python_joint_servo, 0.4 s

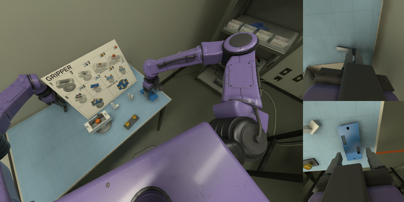R joints 109 47 54 109 -62 -77 56, 473 -203 52, 0 0 -100, 38 -92 0, 76. L joints 90 29 61 41 88 85 -104, 657 346 29, 0 0 -100, 100 5 0, 11. Torso joints 730. Camera 110 -29 627, 45 -22 -87, -44 -90 0
right.servo_j([1.906, 0.818, 0.937, 1.899, -1.090, -1.342, 0.973])
right.gripper.move(0.076)
left.servo_j([1.577, 0.512, 1.071, 0.722, 1.528, 1.492, -1.807])
left.gripper.move(0.011)
torso.move(0.730)

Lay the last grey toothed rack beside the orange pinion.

left.servo_j([1.777, 0.585, 1.036, 0.873, 1.485, 1.640, -1.639])
left.gripper.move(0.000)
